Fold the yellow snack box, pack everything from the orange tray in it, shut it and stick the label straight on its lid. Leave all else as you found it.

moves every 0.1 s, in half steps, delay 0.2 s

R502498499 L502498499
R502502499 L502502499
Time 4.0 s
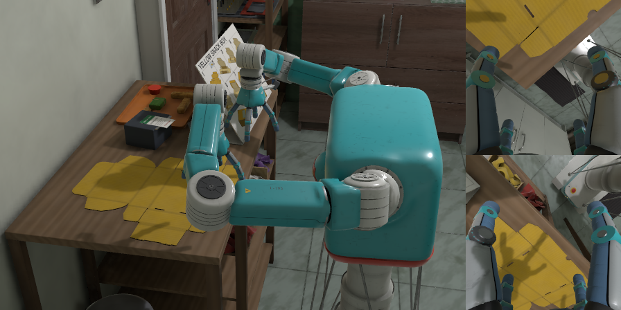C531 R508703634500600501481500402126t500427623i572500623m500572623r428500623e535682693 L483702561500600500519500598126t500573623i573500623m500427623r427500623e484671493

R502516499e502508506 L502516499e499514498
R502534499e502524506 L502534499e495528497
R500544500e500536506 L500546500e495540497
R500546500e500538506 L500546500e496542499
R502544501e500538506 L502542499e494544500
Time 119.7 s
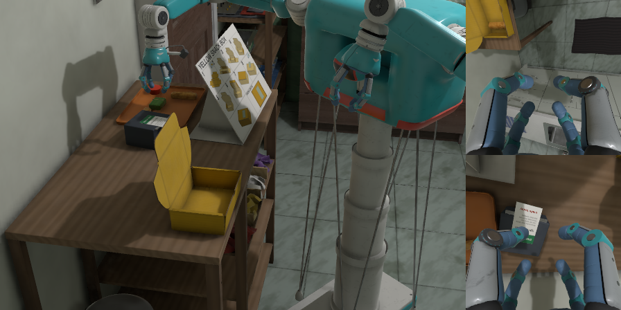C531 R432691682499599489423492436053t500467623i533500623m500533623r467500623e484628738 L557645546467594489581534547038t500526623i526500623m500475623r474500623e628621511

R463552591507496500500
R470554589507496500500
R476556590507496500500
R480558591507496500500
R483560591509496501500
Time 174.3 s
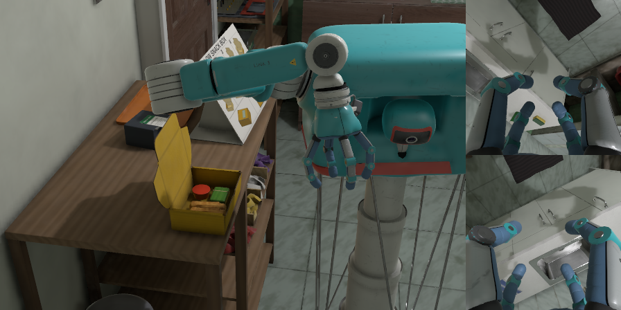C531 R542643469512594468516467407073t500457623i543500623m500543623r457500623e468614504 L642645468488594468515534593038t500526623i526500623m500475623r474500623e714620501

B504524481
B505523485
B505522475
B504522465
B504521463
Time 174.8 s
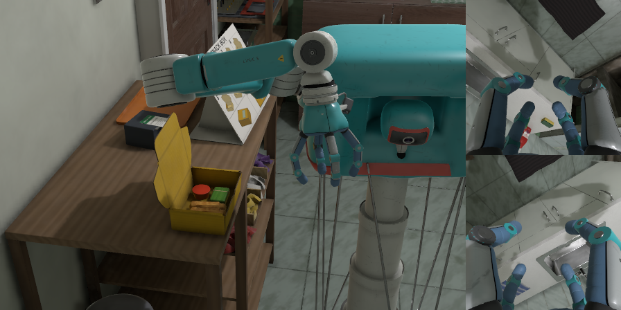C531 R536643473510594467509466406073t500457623i543500623m500543623r457500623e465614514 L636645464485594468522534591038t500526623i526500623m500475623r474500623e709620490

R497496505 L497496505 B505519462
B505518453
B504517443
R499498502500502500500 B504516438
B504514439
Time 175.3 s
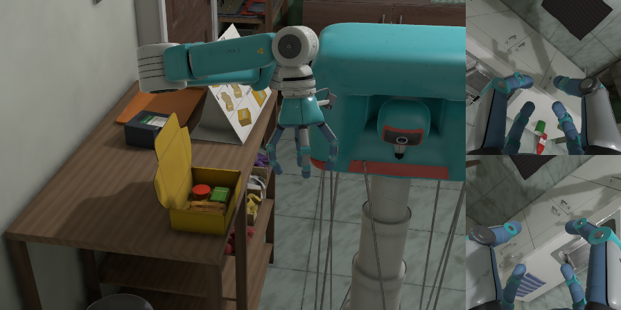C531 R521643483504594466492466406073t500457623i543500623m500543623r457500623e459614535 L618645458480594472538534586038t500526623i526500623m500475623r474500623e696620471

B504512432
R497498499 L499498498 B503510427
B503509422
B503506422
L501496502 B503503419
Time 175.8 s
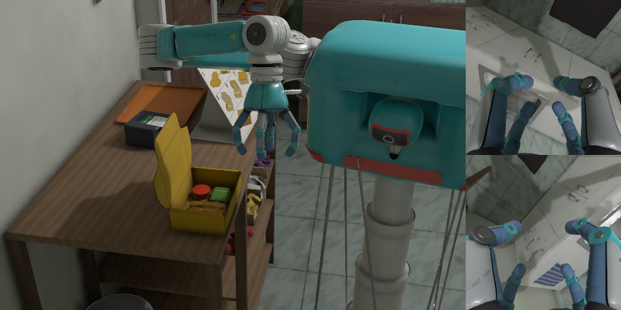C531 R507643500496594466471466410073t500457623i543500623m500543623r457500623e458614567 L595645454474594477556534576038t500526623i526500623m500475623r474500623e672620448

B503501417
B503499415
R500496503 B504496414
B504493415
L497498500 B505491415
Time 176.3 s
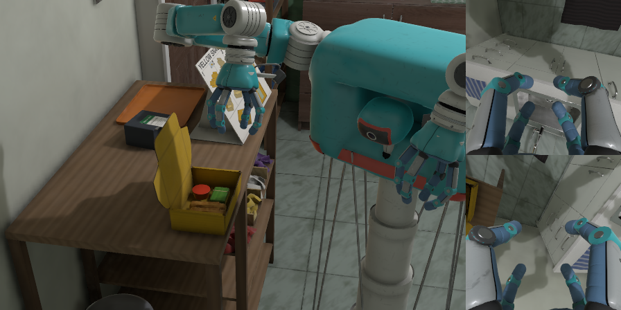C531 R493643527486594469446466423073t500457623i543500623m500543623r457500623e466614606 L565644456469594485576534556038t500526623i526500623m500475623r474500623e635620427

B505488416
B504485421
B504482428
B504480428
B504477430
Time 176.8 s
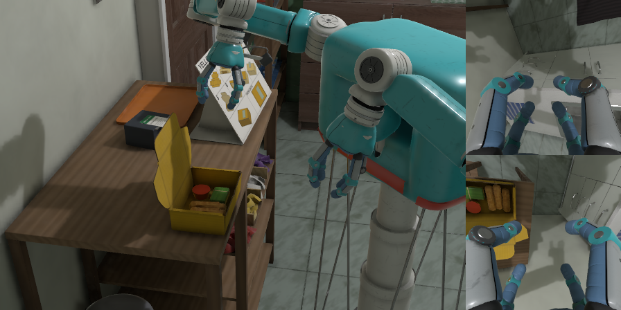C531 R487643558477594475424466445073t500457623i543500623m500543623r457500623e487614642 L531645469466594496590534528038t500526623i526500623m500475623r474500623e588620418

B504474434
B503472437
B503469446
L504496498 B502467449
B502464455
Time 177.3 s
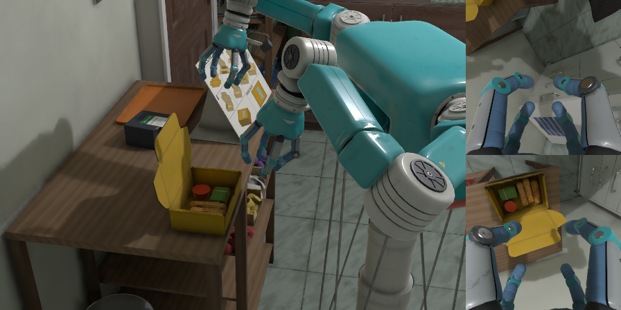C531 R490643587470594483411466470073t500457623i543500623m500543623r457500623e514614666 L505645488466594506594534501038t500526623i526500623m500475623r474500623e545620423

B501462459
B501460464
B500458470
B499456477
L502498498 B498455480
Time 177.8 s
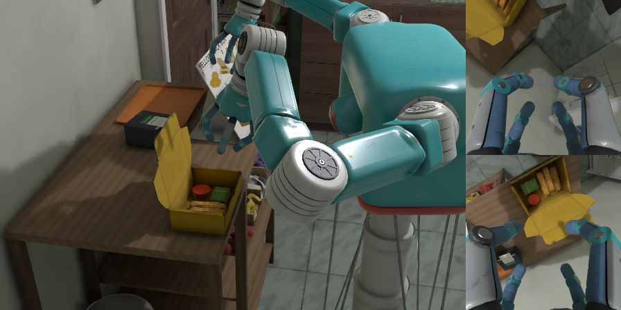C531 R496643607467594490406466491073t500457623i543500623m500543623r457500623e536614678 L489644507468594514592534479038t500526623i526500623m500475623r474500623e515620434

B498453482
B497452484
B497451492
R501496498500498500500 B496450494
B496450495
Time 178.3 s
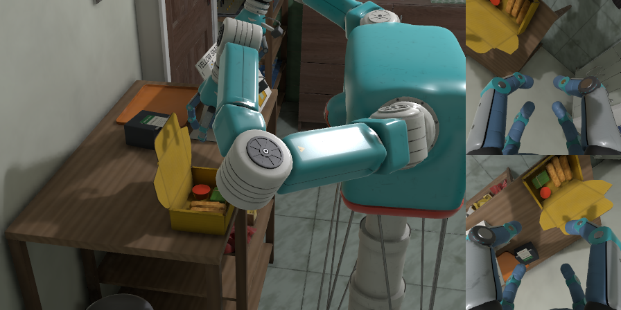C531 R500643616466594493406466500073t500457623i543500623m500543623r457500623e546614682 L483645517470594517589534470038t500526623i526500623m500475623r474500623e503620440

hold
hold
hold
hold
R502498500
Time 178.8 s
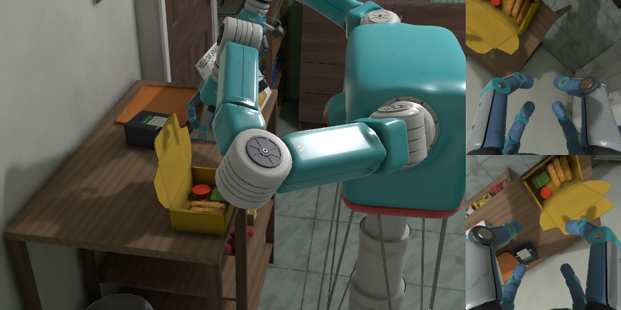C531 R500643616466594493406466499073t500457623i543500623m500543623r457500623e546614682 L483645517470594517589534470038t500526623i526500623m500475623r474500623e503620440

hold
hold
hold
hold
hold
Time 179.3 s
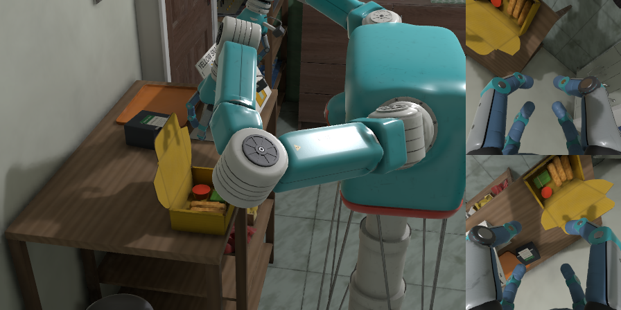C531 R501643616466594494406466500073t500457623i543500623m500543623r457500623e547614682 L483645518470594518589534469038t500526623i526500623m500475623r474500623e502620441

B500500500
L504498499500498500500
R500498500 L502500500501496498500
R504498501 L504498501503492495500
L509498502504486493500
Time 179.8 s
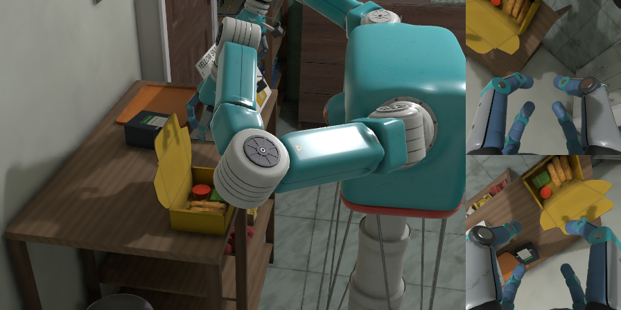C531 R500643616467594494406467500073t500457623i543500623m500543623r457500623e547614682 L482645518471594517589533470038t500526623i526500623m500475623r474500623e502620441

R503496497 L510502497506482490500e503494497
L506506498505480488500e505492495
L506504498507476486500
L510504499508470483500e503494497
L512502499508466482500e504488499
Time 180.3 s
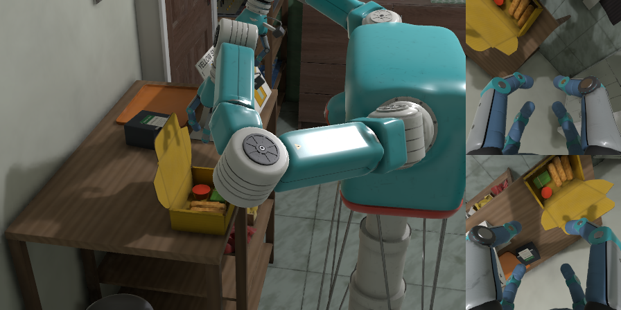C531 R501643616467594494406466500073t500457623i543500623m500543623r457500623e547615682 L484647518476596517595526485038t500526623i526500623m500475623r474500623e502620441

L512504499507462480500e503490497
L515506500507458478500e503492497
L515506500506452476500e503492497
L514504498508448473500e505494495
L516502498508444473500e507490494
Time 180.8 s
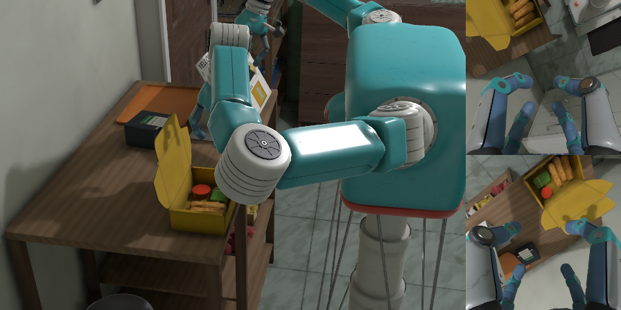C531 R501643616467594494406466500073t500457623i543500623m500543623r457500623e547614682 L488649518490598517596505526038t500526623i526500623m500475623r474500623e503617440

L516504500505442472500e507488494
L516502500502438468500e505488497
L515500500502434467500e507490494
L515500500501430465500e507492494
L515498500499428463500e507486496
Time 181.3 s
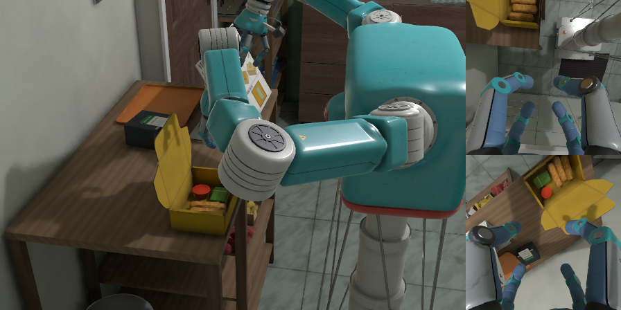C531 R501643616466594494406466500073t500457623i543500623m500543623r457500623e547614682 L492651518507598520564480574038t500526623i526500623m500475623r474500623e505614438

L515496502496426462500e509486494
L513494503494424460500e507492494
L511492503491422459500e507492494
L511490501491422457500e511486493
L509488502488420455500e510490491
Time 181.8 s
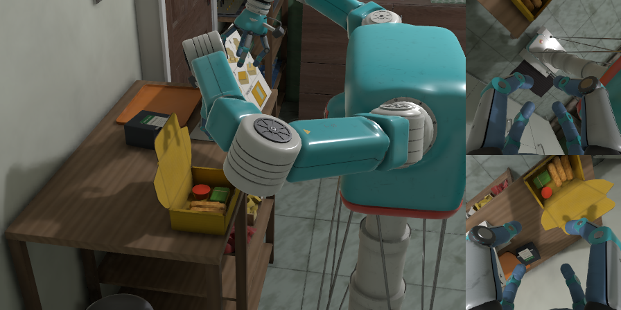C531 R501643616466594494406466500073t500457623i543500623m500543623r457500623e547614682 L495650518524593527500473596038t500526623i526500623m500475623r474500623e507611437

L505486505486420452500e509488494
L503486505485420450500
L501484504483420451500
L499482504481422449500
L495480505480422447500
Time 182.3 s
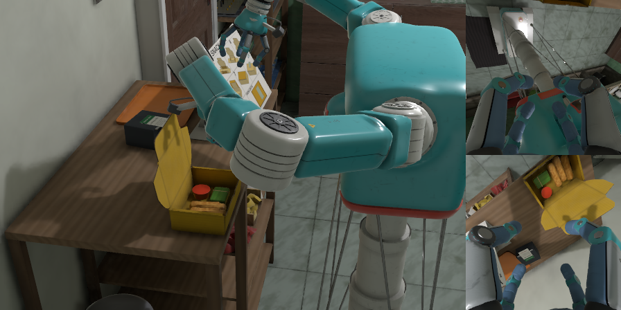C531 R501643616466594494406466500073t500457623i543500623m500543623r457500623e547614682 L497648520538584539427501569038t500526623i526500623m500475623r474500623e510609434

L493478504482424445500e513486493
L488478503481426443500
L486478504481430443500
L486478502481434443500
L484478500482436445500
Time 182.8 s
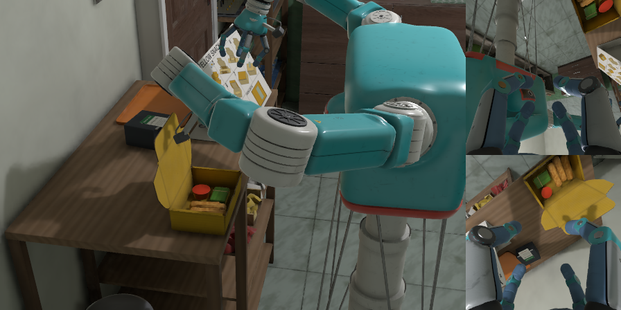C531 R501643616466594494406466500073t500457623i543500623m500543623r457500623e547614682 L495643521545571555414552503038t500526623i526500623m500475623r474500623e513606432

L482478501484440444500
L480478501485442444500
L479478497485446444500
L479478497486450446500e511488495
L479480497488454447500
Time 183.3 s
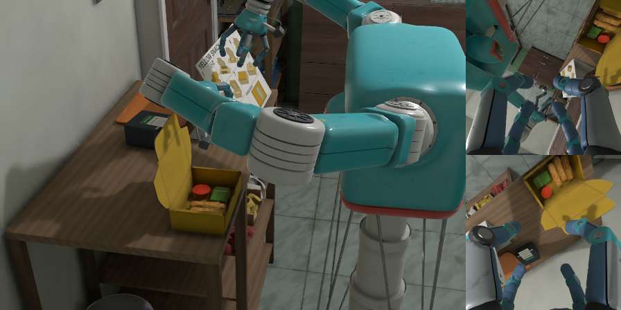C531 R501643616466594494406466500073t500457623i543500623m500543623r457500623e547614682 L489637522542558570465582454038t500526623i526500623m500475623r474500623e515605430

R502496501 L480482495491456451500
L480482493492460453500
L480482493492464454500
L480484495493468458500
L482486494496472462500
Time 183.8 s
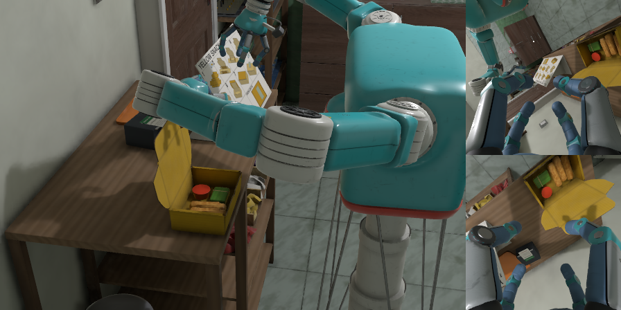C531 R501643616466594494406466500073t500457623i543500623m500543623r457500623e548614682 L482632521534546582531577444038t500526623i526500623m500475623r474500623e518603429

L484486494497474466500
L486488493496478470500
L488488493498482476500
L491490496499484480500
L493492496500488484500
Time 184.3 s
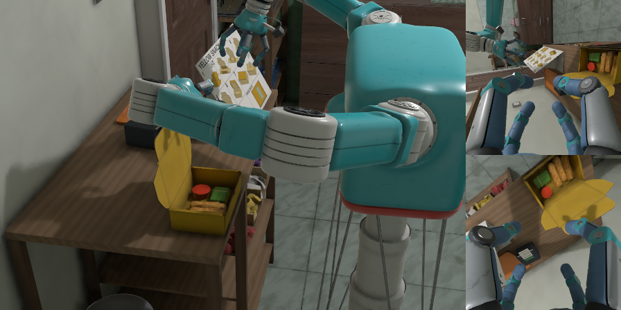C531 R501643616466594494406466500073t500457623i543500623m500543623r457500623e548614682 L477630520528540587563561452038t500526623i526500623m500475623r474500623e519603428

L495494497499492488500
L498494499500496492500
hold
L502496499500500500500
hold
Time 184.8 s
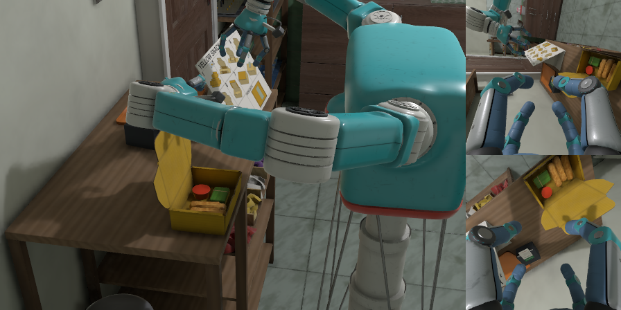C531 R501643616466594494406466500073t500457623i543500623m500543623r457500623e548614682 L475629519526537590574553458038t500526623i526500623m500475623r474500623e519603427

hold
hold
R502500499 L502500499
R502508499e498514499 L502508499e499512498
R502518499e496528499 L502518499e499528496
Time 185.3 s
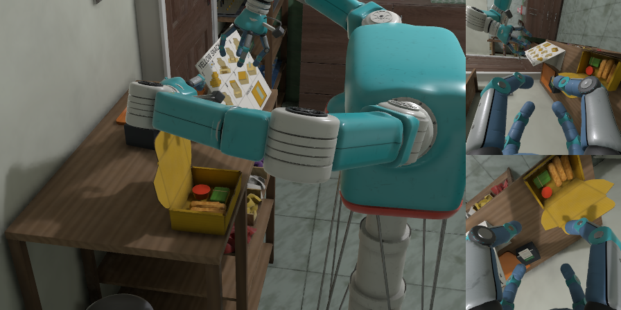C531 R501643616466594494406466500073t500457623i543500623m500543623r457500623e548615682 L475629519525537589574553457038t500526623i526500623m500475623r474500623e520603427

R502526499e496538499 L502526499e499540496
R500534500e496544499 L502534499e499548496
R502544499e496550501 L502544499e499552496
R502546499e496550501 L502546499e497552497
R502540499e498544501 L502540499e499548496
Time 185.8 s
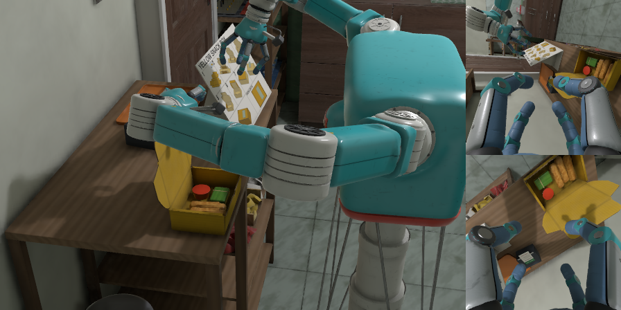C531 R501651616466594494406466500073t500457623i543500623m500543623r457500623e546625682 L475637519525537589574553457038t500526623i526500623m500475623r474500623e519614427

R502536499e498542501 L502536499e499544498
R502536499e498544501 L502538499e499546498
R502538499e496546499 L502540499e499548498
R502540499e496546499 L502538499e499550498
R502542499e496548501 L502540499e499550498
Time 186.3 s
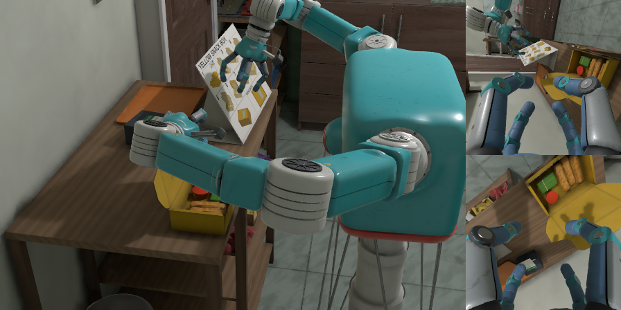C531 R501664616466594494406466501073t500457623i543500623m500543623r457500623e546637682 L475650519525537589574553457038t500526623i526500623m500475623r474500623e519627426

R502542499e496548501 L502542499e498550499
R502538499e496546499 L502538499e498548499
R502538499e496544499 L500538500e498548499
R502540499e496546501 L502540499e498548499
R502540499e496546501 L502540499e497548497
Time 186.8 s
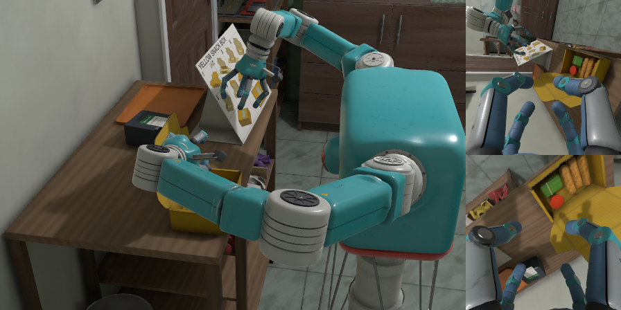C531 R501675616466594494406466500073t500457623i543500623m500543623r457500623e545650682 L475661519525537589574553457038t500526623i526500623m500475623r474500623e518640425

R502534499e496540501 L502534499e498542499
R500534500e496540501 L502532499e498542499
R501532502e496540501 L502534499e498542499
R502532499e496538501 L502534499e498540499
R502534499e496538501 L502534501e498542499
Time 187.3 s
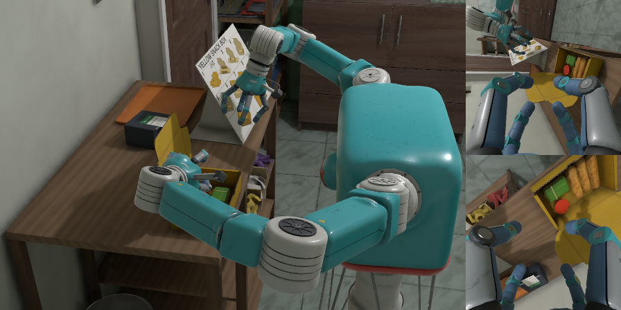C531 R501686616466594494406466500073t500457623i543500623m500543623r457500623e544662682 L475672519525537589574553458038t500526623i526500623m500475623r474500623e518652425

R502536499e496542501 L502536499e498544499
R502536499e494544500 L502536499e498548499
R502540499e494548500 L502538499e497552497
R502538499e494546502 L502538499e497550497
R502530499e494540500 L502530499e497546497
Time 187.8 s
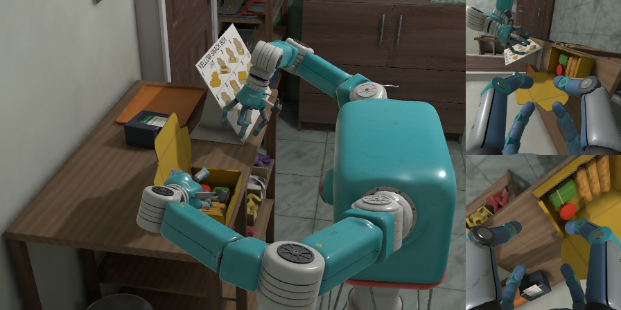C531 R501698616466594494406466501073t500457623i543500623m500543623r457500623e542674683 L475684519526537589574553457038t500526623i526500623m500475623r474500623e517665424

R502520499e493532498 L502520499e498540499
R504510499e496522499 L504510499e499526498
Le499514498
hold
hold
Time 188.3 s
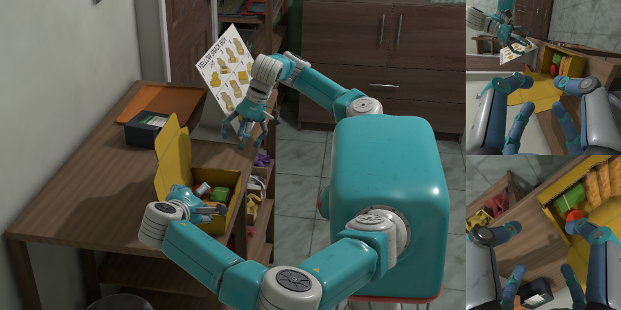C531 R501704616466594494406466501073t500457623i543500623m500543623r457500623e541681682 L475689519525537590574553458038t500526623i526500623m500475623r474500623e517673423

hold
R466486521485486498500t500505500i495500500m500495500r505500500 L494496508506508521500
R431472545470470495500t500512500i488500500m500488500r512500500 L489492513512518545500
R417466556466466494500t500512500i488500500m500488500r512500500 L484492519514522554500
R416466553466466496500t500512500i488500500m500488500r512500500 L484492517514522554500
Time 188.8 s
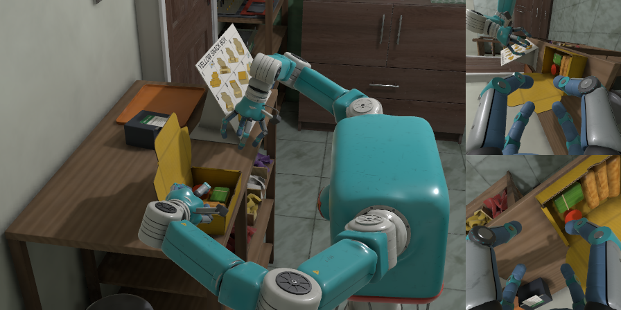C531 R494701620470593480405468494063t500462623i539500623m500539623r461500623e544684685 L474689520525537589561566456038t500526623i526500623m500475623r474500623e515674425

R418466550466464496500t500503500i495500499m500495499r505500499 L483492515516522554500
R418468552466464496500t500512496i482500494m500482494r518500494 L484492517515520552500
R425472546468468496500t500502499i497500499m500497499r503500499 L486492516514518548500
R434474540472472497500t500511497i485500495m500485495r515500495 L487494514511518543500
R443484527477476498500t500498502i502500502m500502502r498500502e451478453 L489494513511518545500
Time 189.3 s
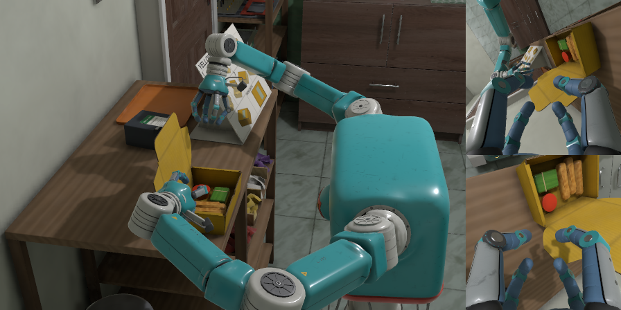C531 R474693632485583447409468475033t500476621i522500621m500522621r478500621e537689680 L470688525525537589518589458038t500526623i526500623m500475623r474500623e509678429

R453510502481482499500t500506498i490500497m500490497r510500497e461484461 L488492516514518548500
R468520488487488499500t500495502i508500503m500508503r492500503 L486492516515520552500
R487512489m500508503 L484494519513522552500
L484494519513522552500
R502498501 L486492516516520554500
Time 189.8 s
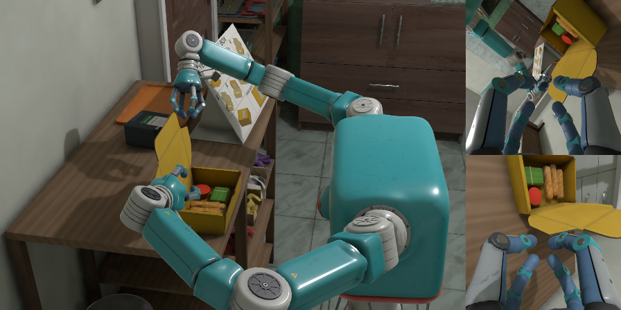C531 R462694634499572430413465465028t500478622i520500621m500519621r480500621e527687671 L465687529525537589470591471038t500526623i526500623m500475623r474500623e504682434

L486492516516520554500
L484494517513522552500
Rr500500501 L484494519514522554500
L486492518516520554500
L486492516515520552500
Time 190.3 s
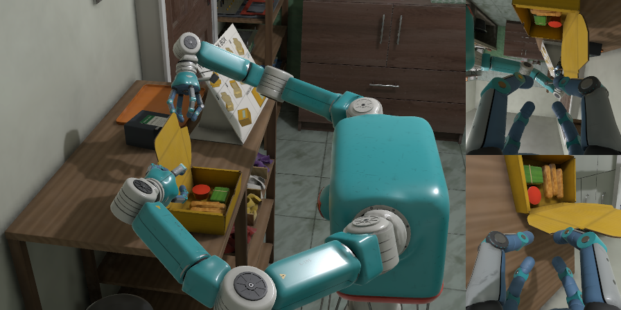C531 R461694634499572431413465465038t500475623i526500623m500526623r474500623e527687671 L460686534526538589426567493038t500526623i526500623m500475623r474500623e498686440

L486494516513522552500
L486494518514522554500
L489494519516520554500
L485492529516520554500
L477490545515522552500
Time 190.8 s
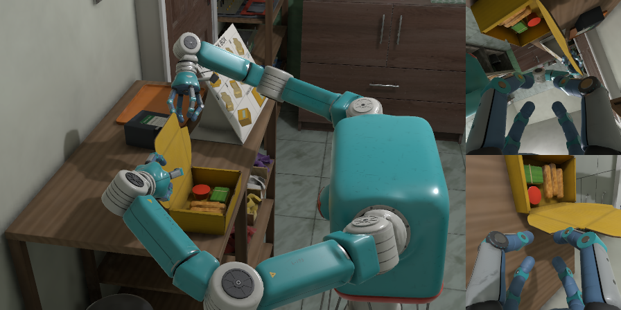C531 R461694634499572431413465465038t500475623i526500623m500526623r474500623e527687671 L456684539525538589404522518038t500526623i526500623m500475623r474500623e494690447

L471488563515522552500
L470486576514520554500
L471484580514520554500
L473486581516522554500
L480490565513516544500
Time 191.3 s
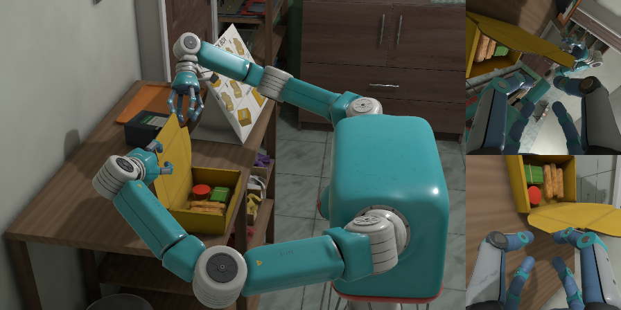C531 R461694634499572431413465465038t500475623i526500623m500526623r474500623e527687671 L449682554525538589412471537038t500526623i526500623m500475623r474500623e487689467

L490494534506508523500
hold
hold
hold
R503508489t500504501i496500501m500495500r506500500 L508504516500498500500t500495500i495500500m500505500r505500500
